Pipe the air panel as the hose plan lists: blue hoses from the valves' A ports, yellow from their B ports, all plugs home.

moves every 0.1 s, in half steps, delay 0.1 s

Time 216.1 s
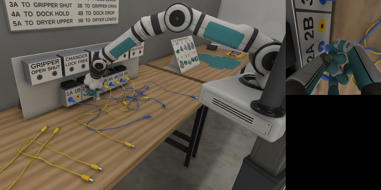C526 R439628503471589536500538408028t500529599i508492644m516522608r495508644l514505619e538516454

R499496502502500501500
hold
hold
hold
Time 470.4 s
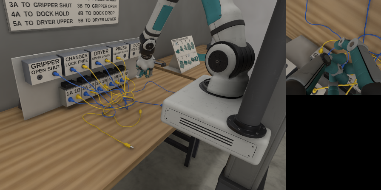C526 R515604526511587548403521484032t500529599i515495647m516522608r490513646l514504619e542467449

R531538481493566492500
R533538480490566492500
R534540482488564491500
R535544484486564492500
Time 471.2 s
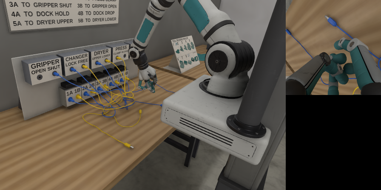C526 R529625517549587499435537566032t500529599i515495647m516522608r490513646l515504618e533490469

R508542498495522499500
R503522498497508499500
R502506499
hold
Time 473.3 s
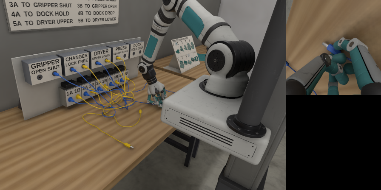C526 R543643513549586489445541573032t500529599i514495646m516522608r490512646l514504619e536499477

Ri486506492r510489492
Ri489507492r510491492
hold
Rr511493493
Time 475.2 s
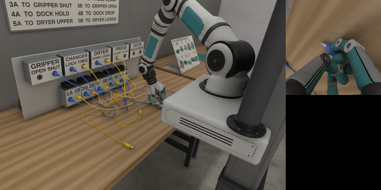C526 R543643513549586489445541573030t500529599i510493645m516522608r490507645l514504619e536499477

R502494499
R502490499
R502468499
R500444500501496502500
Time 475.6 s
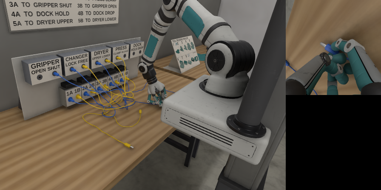C526 R543641513549586489445541573030t500528599i510493645m516522608r490507645l515504618e537497476

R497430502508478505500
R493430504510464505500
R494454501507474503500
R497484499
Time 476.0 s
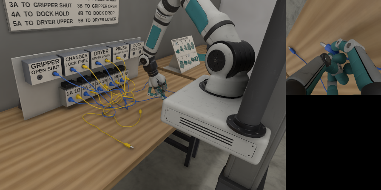C526 R542627514547588502432535564025t500529599i504497642m516522608r495503642l514504619e539484467

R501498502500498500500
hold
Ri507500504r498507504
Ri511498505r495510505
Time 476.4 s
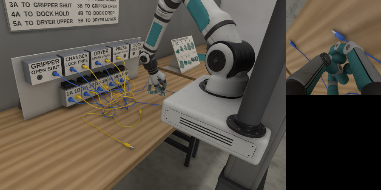C526 R542626514547588503430535562025t500528599i504497642m516522608r495503642l515504618e539484467

hold
hold
hold
hold
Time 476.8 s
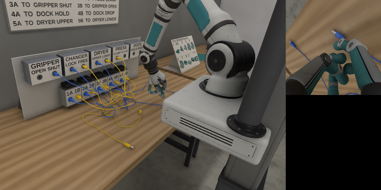C526 R542626514547588503430535563032t500529599i515495647m516522608r490512647l514504619e539484467

Rr500501500
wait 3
R487510498497506499500
R474520499495512496500
R475524501494512494500
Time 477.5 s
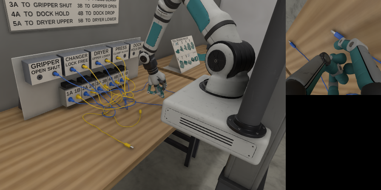C526 R540628514548588500433537564032t500529599i515495647m516522608r490513647l515504618e537487469

R479522501493510497500
R490514499
R499504498500502500500
hold
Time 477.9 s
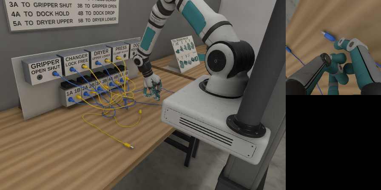C526 R536632514550587494438540567032t500529599i515495647m516522608r490513647l514504619e534492471

hold
R516508500500502500500
R531518498500506500500
R539526495500506500500
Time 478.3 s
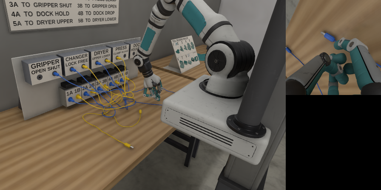C526 R538634514550586493439540568032t500528599i515495647m516522608r490513647l515504618e535493472

R539528495500506500500
R528526497
R518524499500502500500
R511522498
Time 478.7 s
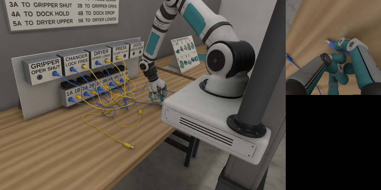C526 R545640513550586491441541570032t500529599i515495647m516522608r490513647l514504619e537497476

R505520497
R502510499
Ri501501500
Ri503502501r501502501
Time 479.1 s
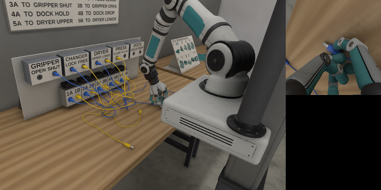C526 R546643513550586491442541570032t500528599i514494646m516522608r490512646l515504618e537499477

Ri504503501r501504502
Ri492506498r508493499
Ri485508492r511488492
Rr510490492
Ri488507492r510493493
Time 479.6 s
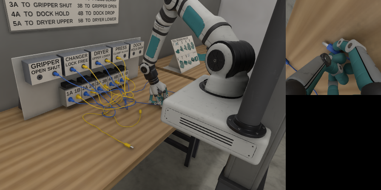C526 R546643513550586491441541570030t500529599i512495646m516522608r491509646l514504619e537499477

hold
hold
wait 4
Ri481508487r513485487
hold
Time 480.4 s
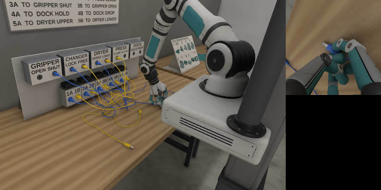C526 R546643513549586491441541570030t500529599i511495646m516522608r491509646l514504619e537499477

Ri482508487
Rr515487488
hold
Ri484510488
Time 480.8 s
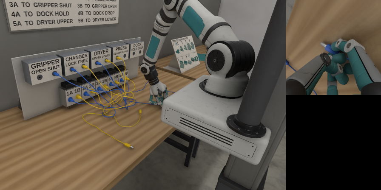C526 R546643513550586491441541570030t500529599i509493645m516522608r490507645l515504619e537499477

hold
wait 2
R502496499
R502494499
R502494499
